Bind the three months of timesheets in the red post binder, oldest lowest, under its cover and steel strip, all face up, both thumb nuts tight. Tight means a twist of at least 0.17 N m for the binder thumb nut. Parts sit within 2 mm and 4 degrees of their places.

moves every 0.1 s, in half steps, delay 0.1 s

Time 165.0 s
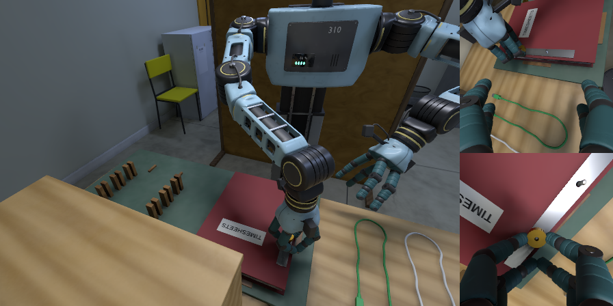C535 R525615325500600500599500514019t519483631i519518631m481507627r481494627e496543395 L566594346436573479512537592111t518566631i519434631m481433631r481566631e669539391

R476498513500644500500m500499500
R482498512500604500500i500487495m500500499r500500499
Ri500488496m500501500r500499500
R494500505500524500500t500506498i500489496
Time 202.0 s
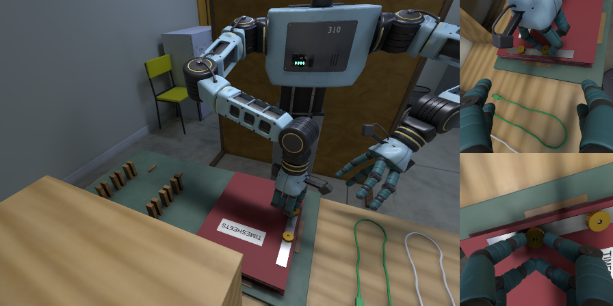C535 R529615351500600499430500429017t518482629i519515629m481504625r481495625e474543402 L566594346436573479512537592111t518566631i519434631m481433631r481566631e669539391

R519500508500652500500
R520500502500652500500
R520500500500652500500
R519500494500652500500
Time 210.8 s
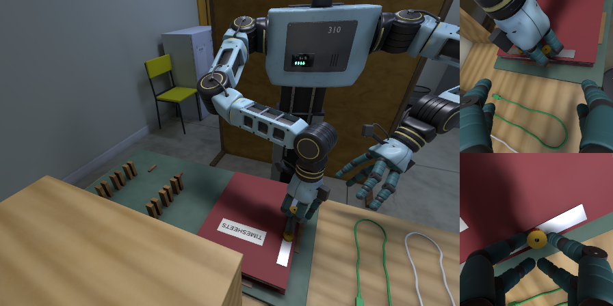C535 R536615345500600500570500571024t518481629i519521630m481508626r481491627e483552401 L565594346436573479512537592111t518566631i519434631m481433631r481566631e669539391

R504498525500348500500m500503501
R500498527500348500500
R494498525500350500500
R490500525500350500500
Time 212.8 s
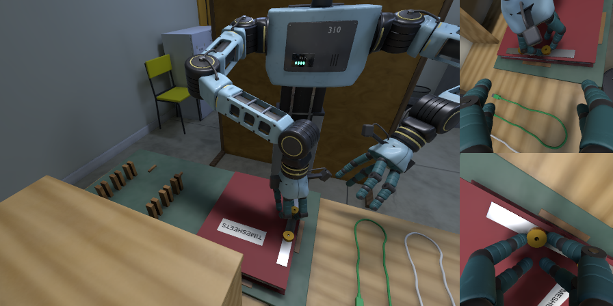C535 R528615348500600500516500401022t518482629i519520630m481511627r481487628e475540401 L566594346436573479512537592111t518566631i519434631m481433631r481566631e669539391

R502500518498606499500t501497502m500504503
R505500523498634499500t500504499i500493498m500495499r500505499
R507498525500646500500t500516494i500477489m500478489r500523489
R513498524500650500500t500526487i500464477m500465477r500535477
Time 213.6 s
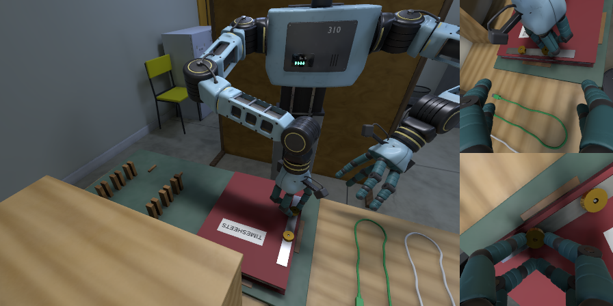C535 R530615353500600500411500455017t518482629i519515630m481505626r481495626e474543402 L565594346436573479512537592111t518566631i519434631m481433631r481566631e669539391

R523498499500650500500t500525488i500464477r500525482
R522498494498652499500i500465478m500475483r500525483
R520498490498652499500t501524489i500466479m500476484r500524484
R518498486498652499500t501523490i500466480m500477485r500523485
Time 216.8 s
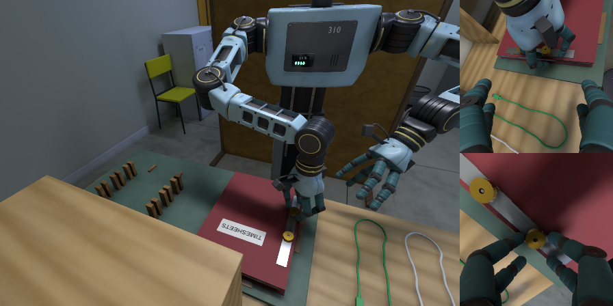C535 R536615351500600500453500588029t518477631i519523631m481522631r481478631e480548401 L566594346436573479512537592111t518566631i519434631m481433631r481566631e669539391

R480500515502350501500
R476498510502350501500
R475498504500350500500
R474500501500350500500
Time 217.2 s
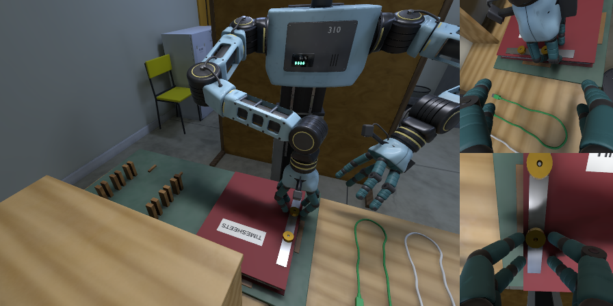C535 R533615353499600499403500524029t518477631i519523631m481523631r481478631e476545402 L565594346436573479512537592111t518566631i519434631m481433631r481566631e669539391

R476498495500350500500
R477498491500348500500
R482498487502348501500
R486498482500348500500
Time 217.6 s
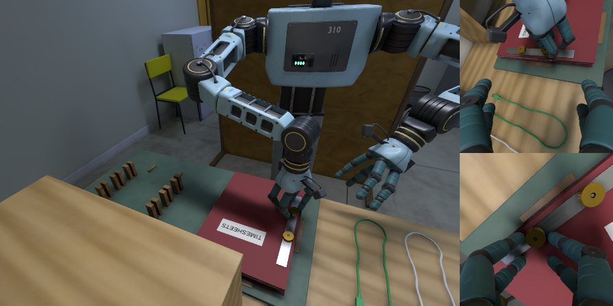C535 R530615352500600499417500444029t518477631i519523631m481523631r481478631e474542402 L565594346436573479512537592111t518566631i519434631m481433631r481566631e669539391

R490500480500350500500
R492500480500350500500
R496498482500374500500
R500498490500418500500
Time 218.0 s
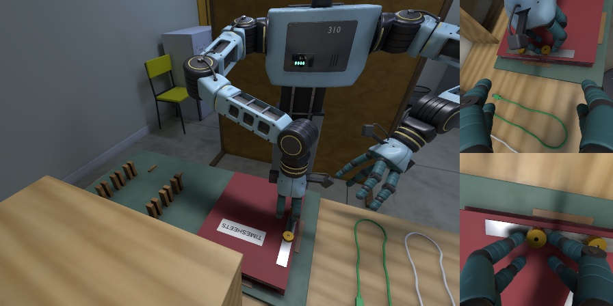C535 R528615349500600500486500401029t518477631i519523631m481523631r481478631e475541401 L565594346436573479512537592111t518566631i519434631m481433631r481566631e669539391

hold
hold
hold
hold
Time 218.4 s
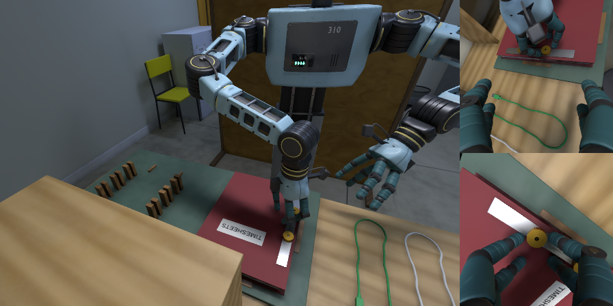C535 R528615348500600500522500402029t518477631i519523631m481523631r481478631e476540401 L565594346436573479512537592111t518566631i519434631m481433631r481566631e669539391

hold
R499500509500548500500t500505500i500494500m500495500r500505500
R497500518500594500500
R501498523500630500500t500505500r500505500
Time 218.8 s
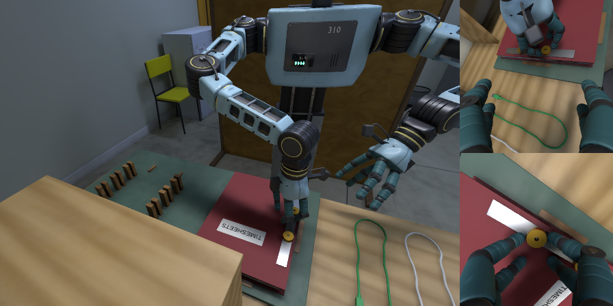C535 R528615348500600500510500401025t518479631i519520631m481521631r481479631e476540401 L566594346436573479512537592111t518566631i519434631m481433631r481566631e669539391

R504498525500644500500t500503499i500495498m500497499r500504499
R510498524500648500500t500512495i500481492m500484493r500517493
R513500519500650500500t500520491i500469484m500472486r500528485
R517498517500650500500t500521490i500468483m500474486r500526485
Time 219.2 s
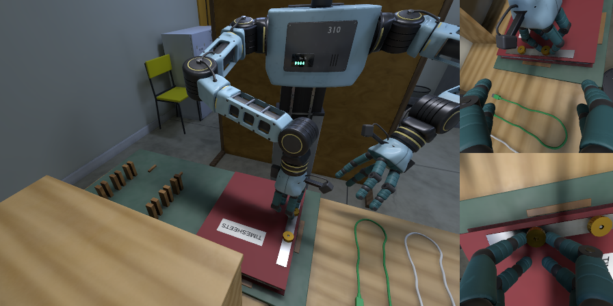C535 R529615351500600500437500422019t518482631i519517631m481511628r481490628e474542402 L565594346436573479512537592111t518566631i519434631m481433631r481566631e669539391

R521498512498650499500i500469484m500483491r500516491
R521498508498652499500t501518492i500472486m500487493r500513493
R522498504500652500500t501517493i500474488m500488495r500511495
R521498498500652500500t501516494i500476489m500490495r500510495
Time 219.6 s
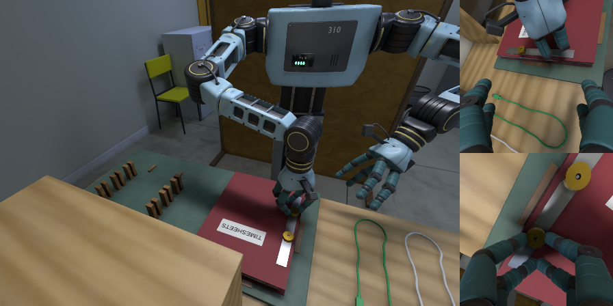C535 R532615353500600500400500495018t518483630i519517631m481506626r481495626e475544402 L566594346436573479512537592111t518566631i519434631m481433631r481566631e669539391

R520498492500652500500m500490496
R517498487500652500500t500515494i500478490m500492496r500509496
R513498485498650499500t500514495i500479491m500493497r500507497
R508498481497650500500t500513495i500481492m500494497r500506497
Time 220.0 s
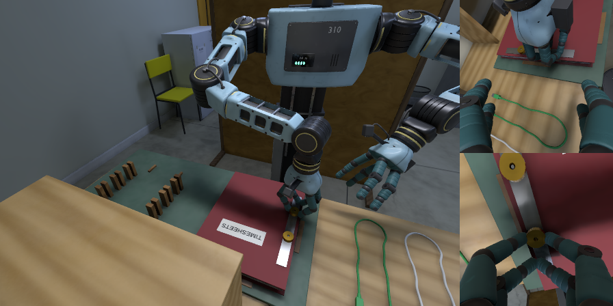C535 R536615352500600500430500571018t518483630i519517631m481506627r481494627e478547402 L566594346436573479512537592111t518566631i519434631m481433631r481566631e669539391

R505498479499650502500t500512496i500481493m500495498r500505498
R499498477500652500500i500482493m500496498
R495500479500652500500t500511496i500483493r500504498
R490500480498652499500t501510497i500483494m500497499r500503499
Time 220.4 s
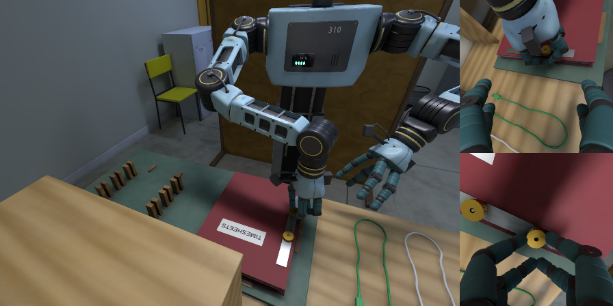C535 R537615348500600500506500600019t518483631i519518631m481506627r481494627e482549401 L566594346436573479512537592111t518566631i519434631m481433631r481566631e669539391

R486500482499652502500i500484494m500498499r500502499
R480500486499650502500t501509497i500485494m500499499
R477498488500650500500i500486495m500499500r500501500
R475498494500650500500t500508498i500487495m500500501
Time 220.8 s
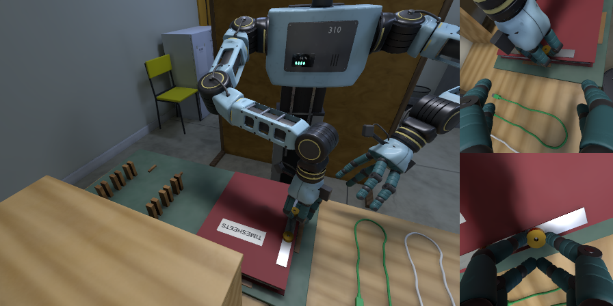C535 R535615345500600500578500562019t519482631i519518631m481507627r481494627e484551401 L566594346436573479512537592111t518566631i519434631m481433631r481566631e669539391

R472500497500652500500r500501500
R473500503500652500500r500500499
R473500507500644500500t500506498i500489496m500501500r500498500
R481500509500604500500t500504498i500491497m500504500r500496501
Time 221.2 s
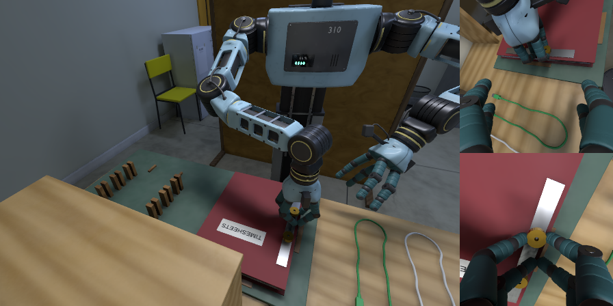C535 R532615344500600500599500483019t518483631i519518631m481508628r481493628e483554403 L566594346436573479512537592111t518566631i519434631m481433631r481566631e669539391

R488498506500552500500t500503499i500494498
R500500503500478500500t500501500i500498499m500500501r500500501
R510498500500416500500t500499500i500501500m500499500r500501499
R520498500500376500500t500497500i500502500m500501500r500499499
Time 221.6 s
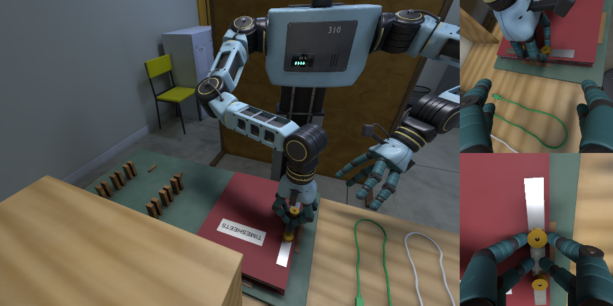C535 R530615344500600500592500461021t518483631i519520631m481510629r481491629e482556404 L566594346436573479512537592111t518566631i519434631m481433631r481566631e669539391

R523498502499358502500t500495500i500504500m500504500r500496500
R523498506500352500500t500494500i500504499m500509501r500490502
R521498512500350500500t500497500i500501500m500510502r500490503
R518498516500350500500m500508502r500491502
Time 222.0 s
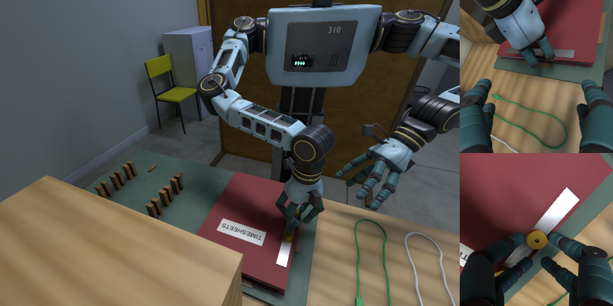C535 R534615344500600500593500537031t518477631i519524631m481515629r481485629e483553402 L566594346436573479512537592111t518566631i519434631m481433631r481566631e669539391

R516500519500348500500i500499500m500505501
R511498523500348500500m500503501r500496501
R507498525500350500500
R501500526500350500500
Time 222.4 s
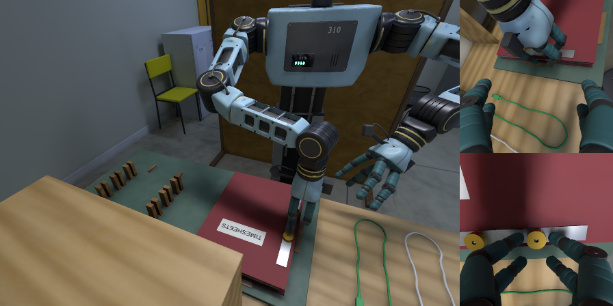C535 R537615347500600500534500594030t518477631i519523631m481522631r481478631e483550401 L566594346436573479512537592111t518566631i519434631m481433631r481566631e669539391

R497498525500350500500m500501500
R491500526500350500500
R488500523502350501500
R483498520502350501500
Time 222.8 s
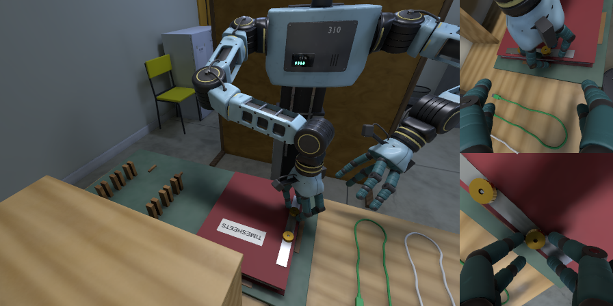C535 R536615351500600499453501588030t518477631i519523631m481523631r481478631e480548401 L566594346436573479512537592111t518566631i519434631m481433631r481566631e669539391

R480498518502350501500
R478498514500350500500
R475498507500348500500
R474500501500348500500
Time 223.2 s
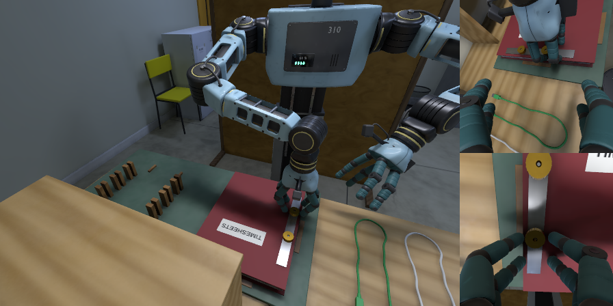C535 R533615353500600499403500525030t518477631i519523631m481523631r481478631e476545402 L566594346436573479512537592111t518566631i519434631m481433631r481566631e669539391

R475498497502350501500
R477498494502350501500
R480500490502350501500
R483498486500350500500
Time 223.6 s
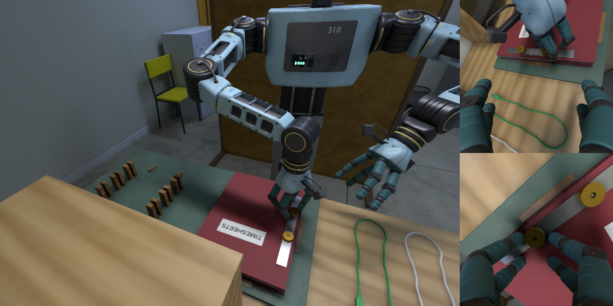C535 R530615352499600500417499444030t518477631i519523631m481523631r481478631e474543402 L565594346436573479512537592111t518566631i519434631m481433631r481566631e669539391

R486500482500350500500
R492498480500348500500
R497498480500364500500t500505500i500495500m500495500r500505500
R499498492500442500500
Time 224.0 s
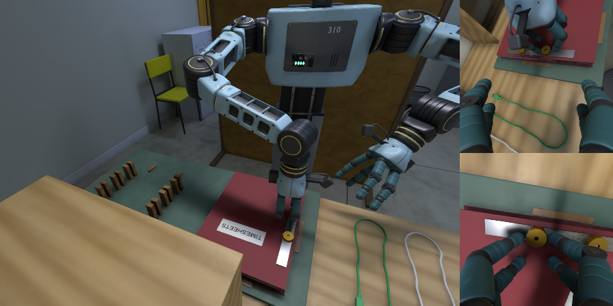C535 R527615349500600500486500401030t518477631i519523631m481523631r481478631e474541402 L565594346436573479512537592111t518566631i519434631m481433631r481566631e669539391

R499500509500532500500i500495500r500505500
R500500520500602500500t500502500i500495499m500496499r500504499
R505500523500634500500t500513495i500479491m500481492r500520492
R511498523500646500500t500523489i500465480m500467481r500533481
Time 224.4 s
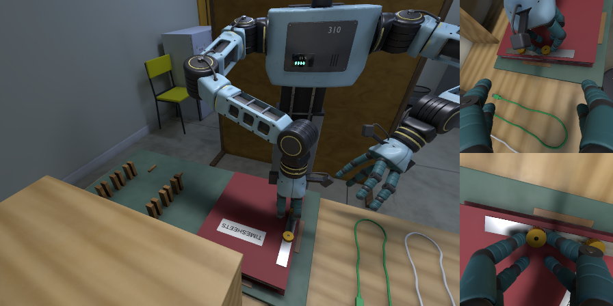C535 R528615350500600500473500404021t518481631i519519631m481517630r481484631e474540401 L565594346436573479512537592111t518566631i519434631m481433631r481566631e669539391

R515498520500650500500t500525487i500462477m500467479r500533479
R517498517498650499500t501524489i500465480m500478487r500521487
R521498512498650499500t501521491i500468483m500482490r500518490
R521498508498650499500t501520492i500470485m500484492r500516491
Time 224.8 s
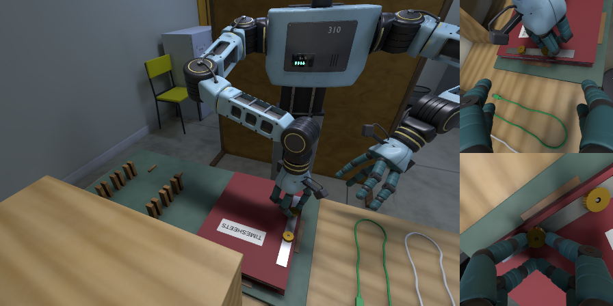C535 R530615353500600500411500455017t518483630i519517630m481505626r481495626e474543402 L566594346436573479512537592111t518566631i519434631m481433631r481566631e669539391

R523498502498652499500t500518492i500473486m500486492r500515492
R521498495500652500500t500517493i500475488m500488493r500512493
R519498491500652500500t500515494i500477490m500490495r500510495
R517498487500652500500t500514495i500479491m500491496r500509496
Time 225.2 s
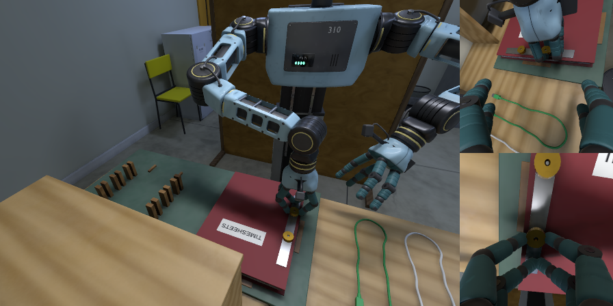C535 R534615353500600500407500536018t518483630i519517631m481506627r481495627e476545402 L566594346436573479512537592111t518566631i519434631m481433631r481566631e669539391

R513498485498652499500i500480491m500492496r500508496
R508498481498652499500t500513496i500480492m500493497
R505498479498652499500t501512496i500481493m500494497r500507497
R499498477500652500500i500483493r500506497
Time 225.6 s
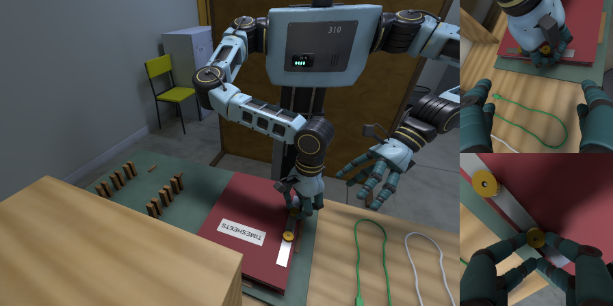C535 R537615350500600500465500594018t518482631i519517631m481506627r481494627e480548401 L566594346436573479512537592111t518566631i519434631m481433631r481566631e669539391

R494500478499650502500t501511496i500484494m500496498r500504498
R490500480500650500500t500510497i500485495m500497499r500503499
R484498481499650502500t500509497i500486495m500498499r500502499
R480498486500652500500i500487495m500499499r500501499
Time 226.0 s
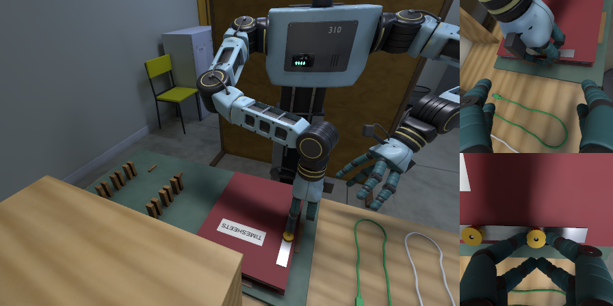C535 R537615346500600500546500589019t518482631i519518631m481507627r481494627e483550401 L566594346436573479512537592111t518566631i519434631m481433631r481566631e669539391

R477500488500652500500t500508498m500499500r500501500
R475500494500652500500t500507498i500488496m500500501r500501500
R474500499500650500500r500501500
R473500503500650500500t501506498i500489496r500499500
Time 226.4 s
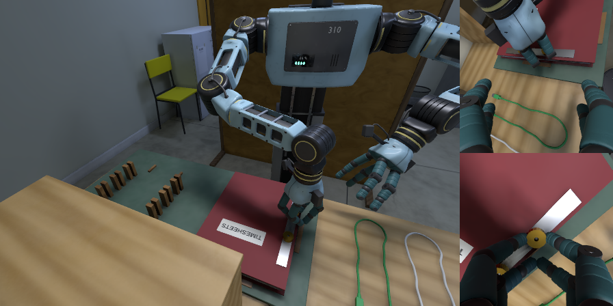C535 R534615344500600500597500525019t518482631i519518631m481508628r481493628e483553402 L566594346436573479512537592111t518566631i519434631m481433631r481566631e669539391

R473500507500642500500t501505498i500491497m500502500r500498500
R480500508500604500500t501504499i500492498m500503501r500496501
R488498506500560500500t500503499i500493498m500504501
Rt500505498i500489496m500500499r500500501
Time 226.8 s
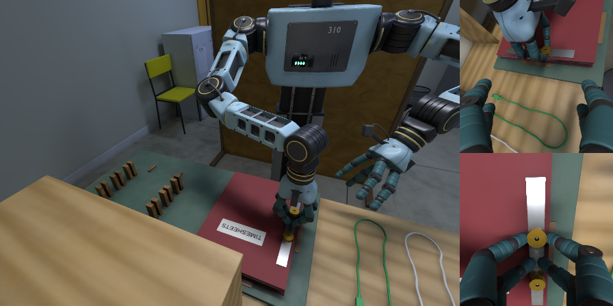C535 R530615344500600500590500456020t519483631i519519632m481509629r481491628e482555404 L565594346436573479512537592111t518566631i519434631m481433631r481566631e669539391

Rt500506498i500487495m500497498r500503499
Rt500505498i500489496m500498499r500502499
Rt500504499i500492497m500502501r500499500
hold
R502498501500474500500t500502500i500496499m500501501r500499501
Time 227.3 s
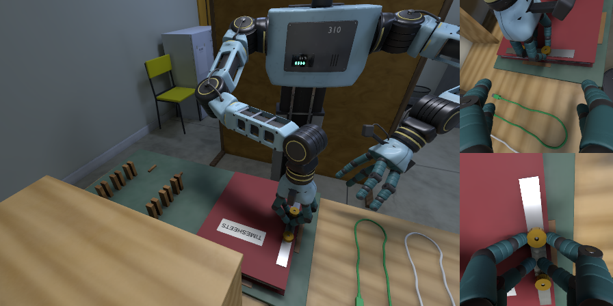C535 R530615344500600500586500450020t518483631i519518631m481509628r481492628e482556404 L566594346436573479512537592111t518566631i519434631m481433631r481566631e669539391

R510498500500430500500t500501500i500499500m500498499r500501500
R516500499500390500500t500498500i500502500m500500499r500499500
R522500501500364500500t500496500i500504500m500503500r500497500
R522498504500354500500t500495500m500504500r500496500
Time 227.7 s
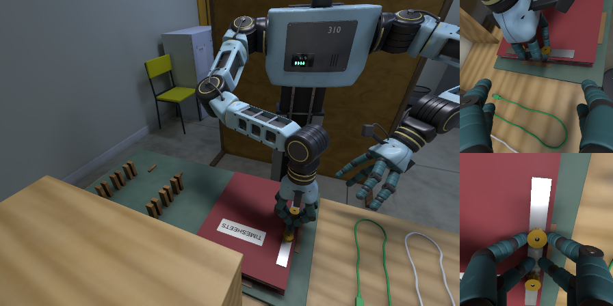C535 R531615344500600500597500477022t518482631i519520632m481509628r481491629e482555403 L565594346436573479512537592111t518566631i519434631m481433631r481566631e669539391

R523498509500350500500t500498500m500505500r500495500
R520498514500350500500t500499500m500507502r500492502
R517498517500350500500m500508502r500492502
R512498521500350500500i500499500m500507502r500493502
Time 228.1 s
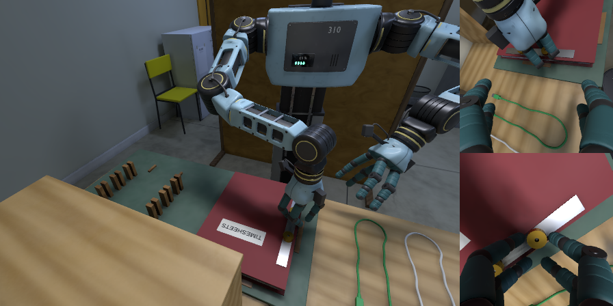C535 R535615344500600500583500555029t518478631i519524632m481515629r481485629e484552401 L566594346436573479512537592111t518566631i519434631m481433631r481566631e669539391

R508500523500350500500
R504500525500350500500
R499498526500350500500r500498500
R494498525500348500500
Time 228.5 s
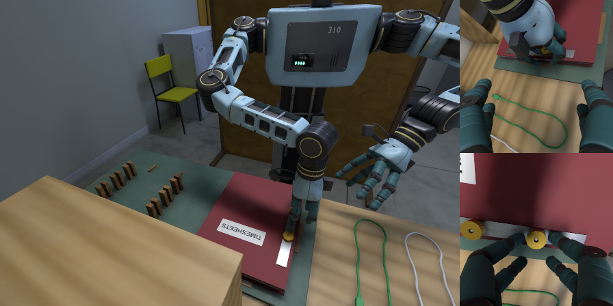C535 R537615348500600500515500599028t518478631i519523631m481521630r481479631e482549401 L566594346436573479512537592111t518566631i519434631m481433631r481566631e669539391

R490500525500350500500m500501500
R486500522500350500500t500499500
R482500519500350500500
R480498515500350500500
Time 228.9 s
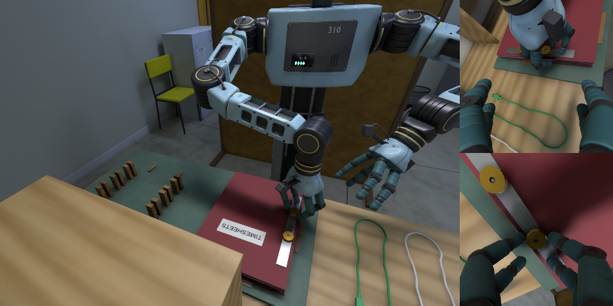C535 R536615351500600499436500577029t518478631i519523632m481522631r481478631e479547401 L565594346436573479512537592111t518566631i519434631m481433631r481566631e669539391

R476498510502350501500
R475498504502350501500
R476500500502348501500
R476498495500348500500
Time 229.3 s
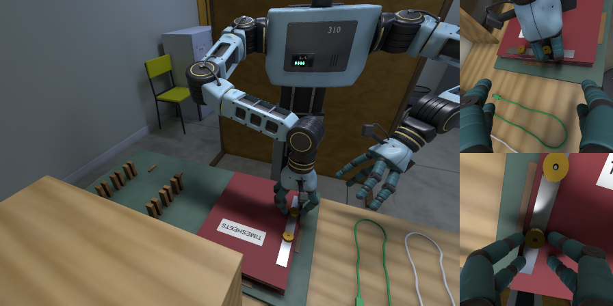C535 R532615353500600500400500504029t518477631i519523632m481522631r481478631e475544402 L565594346436573479512537592111t518566631i519434631m481433631r481566631e669539391

R479498492500350500500
R482498487500350500500
R486498482500350500500
R488500482502350501500
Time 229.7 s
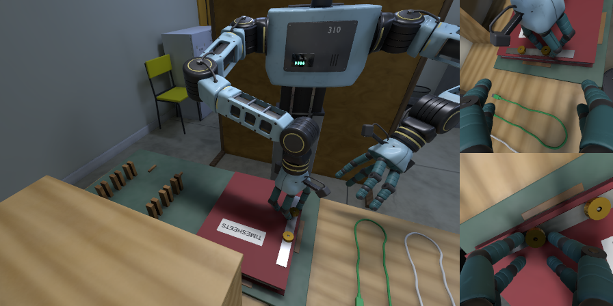C535 R529615351500600499430499428030t518477631i519523632m481522631r481478631e474542402 L565594346436573479512537592111t518566631i519434631m481433631r481566631e669539391

R495498479500348500500
R496500482500374500500
R498500489500418500500i500500499
R497500500500486500500t500505500i500494499m500496500r500504500
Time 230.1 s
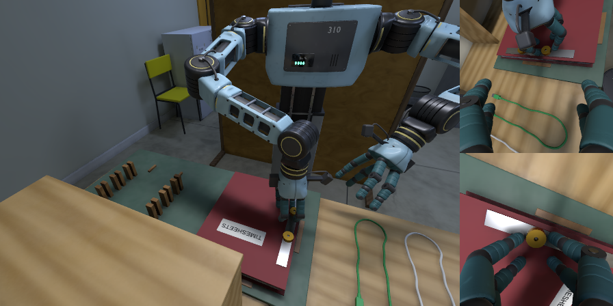C535 R528615348500600500504500400029t518477631i519523631m481522631r481478631e475540401 L565594346436573479512537592111t518566631i519434631m481433631r481566631e669539391

R499498512500556500500i500494500
R500498520500606500500t500505500i500495500r500504500
R505500523500636500500t500502500i500499500r500501500
R508500523500646500500t500510496i500483493m500485495r500516494
